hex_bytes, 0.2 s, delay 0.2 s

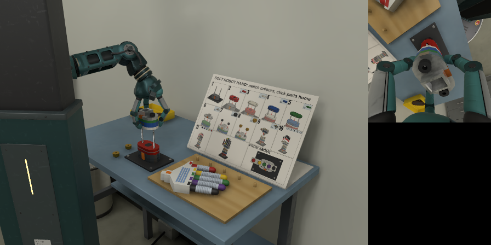R -123 443 1100, -1 100 -1, -97 -1 26, 61, tips 0 -37 152, 36 21 152, -33 19 152. Base. Camera 590, 0 38 93, 100 1 0

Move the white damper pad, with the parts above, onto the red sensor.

7F77F8836800800800AF0800800800800800800800800800800800800
